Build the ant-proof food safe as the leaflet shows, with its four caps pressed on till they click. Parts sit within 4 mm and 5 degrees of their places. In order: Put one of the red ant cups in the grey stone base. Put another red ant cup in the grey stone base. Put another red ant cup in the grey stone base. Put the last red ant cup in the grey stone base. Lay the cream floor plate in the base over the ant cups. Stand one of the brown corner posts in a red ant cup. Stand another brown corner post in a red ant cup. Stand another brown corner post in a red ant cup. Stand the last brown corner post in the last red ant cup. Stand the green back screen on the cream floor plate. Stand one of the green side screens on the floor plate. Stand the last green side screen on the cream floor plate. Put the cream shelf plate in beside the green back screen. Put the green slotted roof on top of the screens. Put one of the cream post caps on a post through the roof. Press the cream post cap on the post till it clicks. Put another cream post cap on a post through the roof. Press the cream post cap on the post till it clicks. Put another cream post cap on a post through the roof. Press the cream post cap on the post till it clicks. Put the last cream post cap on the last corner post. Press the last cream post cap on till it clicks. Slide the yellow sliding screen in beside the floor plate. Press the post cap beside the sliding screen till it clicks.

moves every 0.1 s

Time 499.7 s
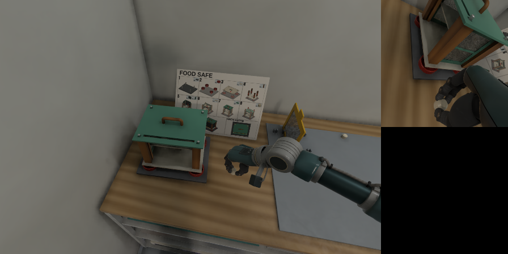C549 R536651328500600500427500568011t515532624i524556625m505560625r490543556l478542551e612590256 E495548

R491461505500490500500
R492461504500490500500
R491461504500490500500
R489463505500490500500
R486466506500491500500
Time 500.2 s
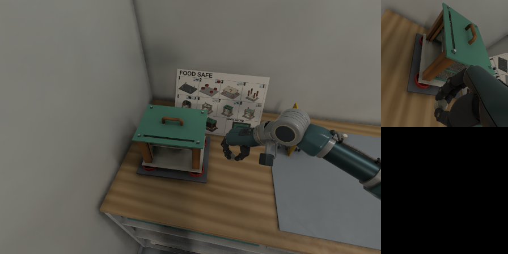C549 R531630331500600500415500552011t514532624i524556625m505560625r490543556l478542551e611587263 E495548

R484468507500491500500
R483469506500492500500
R483470506500492500500
R483472506500493500500
R482476505500493500500
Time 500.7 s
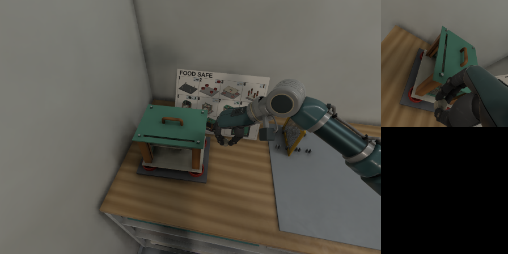C549 R525616335500600500409500540011t514532624i524556625m505560625r490543556l478542551e604588275 E495548

R482481503501494501500
R479490503501495502500
R477497503502496503500
R476501505502497503500
R476501505503497503500
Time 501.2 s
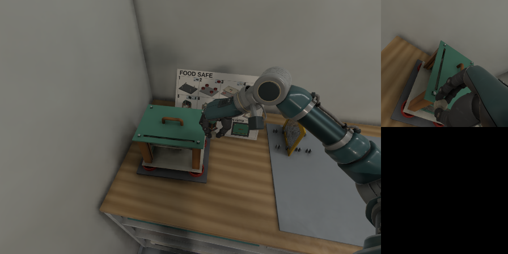C549 R513610338496600502405496531011t514532624i524556625m505560625r490543556l478542551e597591283 E495548

R476501504503497503500
R478501503502497503500
R484503502501498502500
R491505501501499501500
R496507500
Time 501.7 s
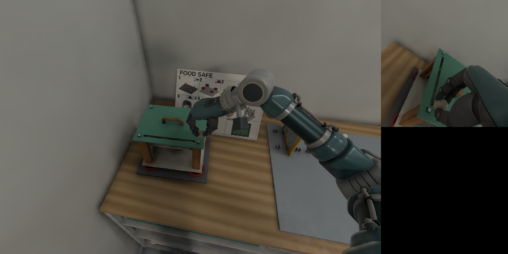C549 R505611340492600505404491527011t514532624i524556625m505560625r490543556l478542551e592594287 E495548

R498508499
R498509499
R498509500
R498508500
R499507499
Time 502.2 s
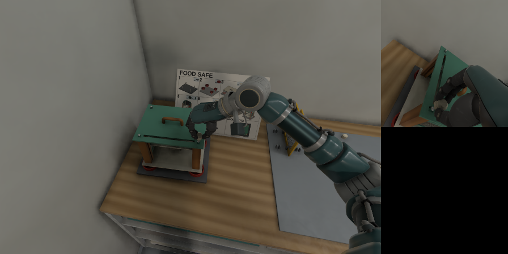C549 R504616340492600505404491527011t514532624i524556625m505560625r490543556l478542551e592596286 E495548

R499505498
hold
hold
R499499499
hold
R499500500499499500500
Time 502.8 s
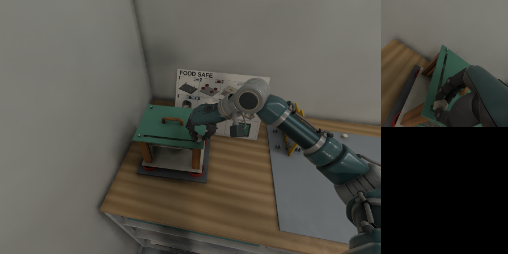C549 R504617340492600505404491527011t514532624i524556625m505560625r490543556l478542551e592597285 E495548

R499501500497499500500
R499502500496500500500
R499502500497500500500
R498503499498500500500
R499503499
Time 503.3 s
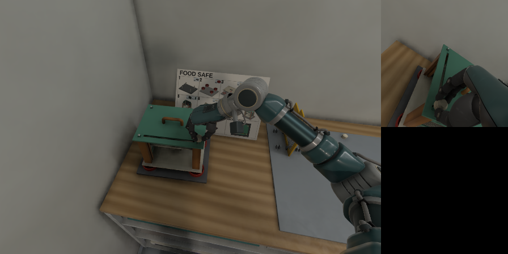C549 R504618341492600500404492527011t514532624i524556625m505560625r490543556l478542551e590597286 E495548

R499503499499500500500
R500502499
R499502499
R499502500
hold
